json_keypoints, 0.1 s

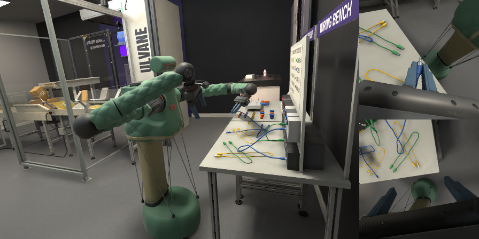R 522 -451 1164, 17 34 -93, 1 -94 -34, 110. L 593 62 1039, -51 -55 -66, -74 68 0, 13. Base. Camera 860 -1398 1374, -42 87 -24, 91 41 -10
{"right": {"points": [501.3, -491.6, 1274.5, 521.2, -390.0, 1185.8, 522.2, -511.7, 1141.3]}, "left": {"points": [654.4, 128.2, 1117.7, 580.9, 72.9, 1038.9, 604.9, 50.9, 1038.7]}, "base": [0.0, 0.0, 0.000]}

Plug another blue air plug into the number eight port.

{"right": {"points": [501.8, -492.8, 1273.8, 521.7, -391.1, 1185.1, 522.7, -512.8, 1140.5]}, "left": {"points": [666.4, 121.2, 1159.7, 615.2, 45.4, 1081.4, 633.0, 36.1, 1081.4]}}
